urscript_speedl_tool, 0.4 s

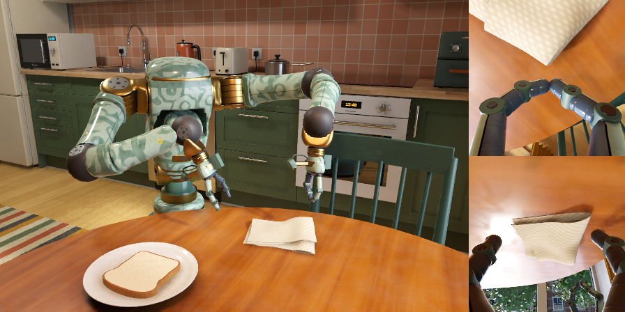R -26 344 809, 45 88 -14, 29 0 96, 64, tips 0 -39 97, 0 37 97. L 172 342 805, -5 99 -15, -29 13 95, 0, tips 0 7 94, 0 -3 93. Camera 417, 0 29 96, 100 0 0

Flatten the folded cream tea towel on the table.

speedl(in_tool([-0.122, 0.013, 0.110, 0.04, -0.07, 0.07]), a=5) # right
rq_move(55) # right
set_thumb([0.000, -0.005, -0.002]) # right
set_index([0.000, 0.015, 0.000]) # right
speedl(in_tool([-0.002, 0.010, 0.005, 0.05, 0.07, -0.70]), a=5) # left
rq_move(221) # left
set_thumb([0.000, 0.028, 0.012]) # left
set_index([0.000, -0.042, 0.018]) # left
